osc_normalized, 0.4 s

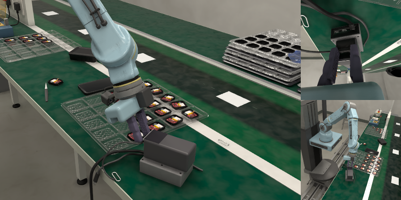R 500 -320 76, 12 -38 -92, 93 37 -3, 22. Camera 120 -815 484, 55 69 -47, 79 -62 2

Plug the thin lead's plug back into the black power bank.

[0.006, -0.007, -0.011, 0.000, 0.000, 0.000, 0.66]
